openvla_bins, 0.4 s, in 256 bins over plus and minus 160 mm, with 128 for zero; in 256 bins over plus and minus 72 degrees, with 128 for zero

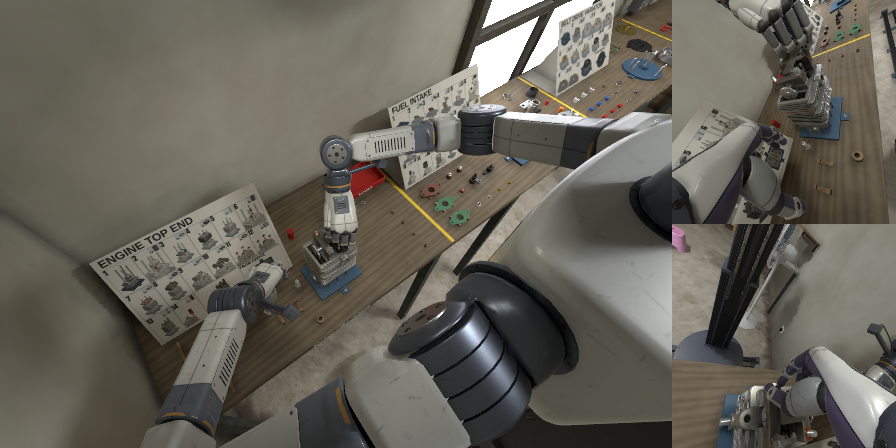R 27 31 840, 0 54 84, 13 84 -53, 0, tips 35 42 121, 20 61 122, 6 44 75, -10 40 66, -22 39 60. L -148 171 817, 0 54 84, -22 82 -53, 81, tips 15 2 124, 24 -95 125, 6 -95 125, -10 -40 66, -22 -39 59. Base. Camera 950, 0 -54 -84

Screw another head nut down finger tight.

128 128 128 128 128 128 56 128 113 129 129 131 129 128 128 128 128 128 128 128 128 128 128 128 128 128 128 128 217 128 128 128 128 128 128 128 128 128 128 128 128 128 128 128 128 128 128
